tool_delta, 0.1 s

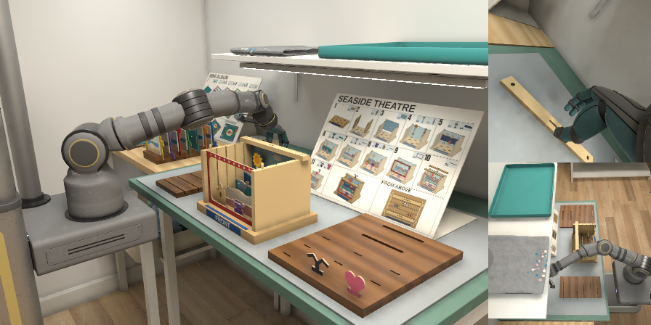R 101 388 1388, 1 100 1, 71 -2 70, 33, tips 12 17 105, 18 62 105, 3 62 105. Base. Camera 445, -1 29 96, 100 2 0

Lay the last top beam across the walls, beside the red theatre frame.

R500500517500500500499t500500500
